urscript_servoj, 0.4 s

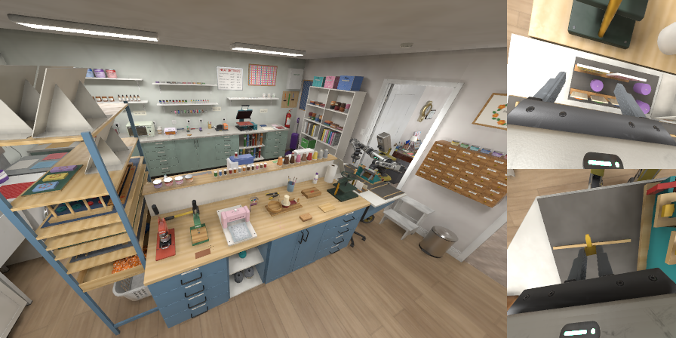R joints 116 23 -103 101 -59 90 47, 369 -66 119, -16 -8 -98, -45 90 0, 19. L joints 123 57 -114 71 -88 78 -147, 569 451 181, 40 15 -91, 35 -94 0, 90. Torso joints 356. Base. Camera 2055 2062 1199, -8 -87 -49, -100 6 5
servoj([2.0299, 0.4020, -1.8059, 1.7674, -1.0331, 1.5689, 0.8208]) # right
rq_move(211) # right
servoj([2.1421, 0.9901, -1.9973, 1.2441, -1.5367, 1.3533, -2.5656]) # left
rq_move(46) # left
set_torso([0.356])
set_base([0.000, 0.000, 0.0000])

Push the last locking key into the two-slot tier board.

servoj([2.0992, 0.3262, -1.8378, 1.6645, -0.9086, 1.5050, 1.2631]) # right
rq_move(255) # right
set_base([0.000, 0.000, 0.0003])
